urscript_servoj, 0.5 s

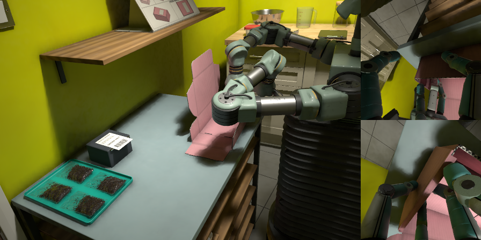R joints 105 12 -98 95 -107 100 141, 465 9 839, 0 0 -100, 1 100 1, 5, tips 0 -14 144, 6 6 142, -6 7 142. L joints 87 30 -69 143 -134 108 169, 356 32 868, 27 -37 -89, 0 92 -39, 89, tips 0 52 146, 45 -26 146, -47 -28 146. Torso joints 185. Base. Camera 87 1147 1413, 45 -75 -48, -88 -47 -8
servoj([1.8329, 0.2053, -1.7180, 1.6612, -1.8636, 1.7481, 2.4682]) # right
rq_move(245) # right
set_thumb([0.000, -0.014, 0.144]) # right
set_index([0.006, 0.006, 0.142]) # right
set_middle([-0.006, 0.007, 0.142]) # right
servoj([1.5222, 0.5292, -1.2027, 2.4872, -2.3331, 1.8906, 2.9494]) # left
rq_move(95) # left
set_thumb([0.000, 0.052, 0.146]) # left
set_index([0.045, -0.026, 0.146]) # left
set_middle([-0.047, -0.028, 0.146]) # left
set_torso([0.185])
set_base([0.000, 0.000, 0.0000])

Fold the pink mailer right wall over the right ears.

servoj([1.8320, 0.2064, -1.7186, 1.6610, -1.8612, 1.7501, 2.4675]) # right
rq_move(255) # right
set_thumb([0.001, -0.008, 0.142]) # right
set_index([0.004, 0.002, 0.140]) # right
set_middle([-0.002, 0.001, 0.139]) # right
servoj([1.5090, 0.5207, -1.2236, 2.4490, -2.3043, 1.9013, 2.9334]) # left
rq_move(121) # left
set_middle([-0.035, -0.003, 0.145]) # left
set_base([0.000, 0.000, 0.0001])
